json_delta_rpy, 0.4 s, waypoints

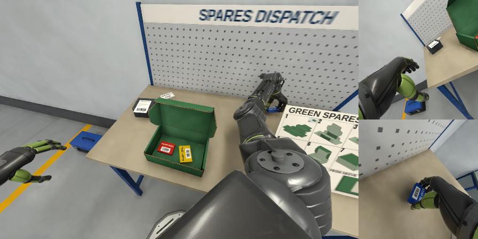R 236 -843 51, 0 0 -100, -57 -82 0, 65, tips 14 24 128, 22 104 123, 4 104 124, -13 92 121, -27 89 109. L 473 190 150, 30 -31 -90, -64 64 -43, 80, tips 15 1 124, 21 -94 125, 4 -94 126, -13 -95 122, -27 -96 107. Base. Head -35 45. Camera 88 -48 530, 58 -40 -71, -57 -82 0

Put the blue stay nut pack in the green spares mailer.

{"right": {"position": {"x": 8.3, "y": -15.0, "z": 14.8}, "rotation": {"roll": -9.5, "pitch": 4.1, "yaw": 6.5}, "grip": 0.52, "thumb": {"thumb_x": 1.3, "thumb_y": 24.3, "thumb_z": -3.9}, "index": {"index_x": -1.0, "index_y": -11.8, "index_z": 2.0}, "middle": {"middle_x": 0.1, "middle_y": -11.0, "middle_z": 1.0}, "ring": {"ring_x": 1.1, "ring_y": 0.0, "ring_z": 0.0}}, "left": {"position": {"x": 0.0, "y": -0.1, "z": 0.0}, "thumb": {"thumb_x": 0.1, "thumb_y": -0.1, "thumb_z": 0.0}, "index": {"index_x": 0.0, "index_y": -0.2, "index_z": 0.0}, "middle": {"middle_x": 0.0, "middle_y": -0.2, "middle_z": 0.0}, "ring": {"ring_x": 0.0, "ring_y": -0.2, "ring_z": 0.0}, "little": {"little_x": 0.0, "little_y": 0.0, "little_z": 0.2}}, "head": {"pan": 0.1, "tilt": 0.0}}
